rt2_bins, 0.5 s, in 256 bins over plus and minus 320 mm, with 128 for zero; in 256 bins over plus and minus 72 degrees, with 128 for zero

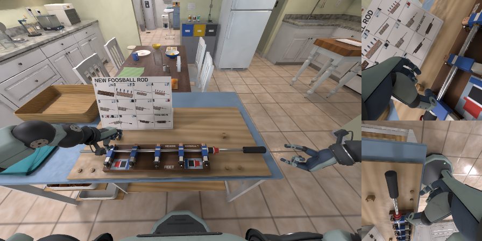R 344 -412 983, 58 74 -33, -48 -2 -88, 32, tips 13 9 105, 13 70 106, 5 37 62, -8 34 55. L 439 286 936, 0 0 -100, -94 34 0, 24, tips 13 -14 91, 14 -65 91, 6 -36 63, -8 -34 55. Base. Camera 132 -1 1411, 68 -2 -73, -2 -100 0

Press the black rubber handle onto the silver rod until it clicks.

0 126 126 132 128 128 128 154 128 128 128 128 128 128 128 128 128 128 128 128 128 128 128 128 128 128 177 128 128 128 128 128 128 128 128 128 128 128 128 128 128 128
